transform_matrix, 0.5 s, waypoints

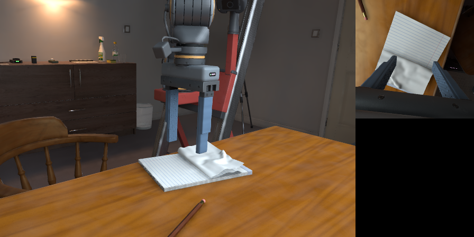R 539 552 61, 0 0 -100, 3 -100 0, 84. Camera 950 1007 264, -63 -74 -24, -77 64 3
matrix: 0.999 0.032 0.003 0.539 0.032 -0.999 -0.002 0.552 0.003 0.002 -1.000 0.061; gripper: 0.084

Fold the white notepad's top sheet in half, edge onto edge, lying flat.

matrix: 0.971 -0.238 0.001 0.532 -0.238 -0.971 0.007 0.555 -0.001 -0.007 -1.000 0.033
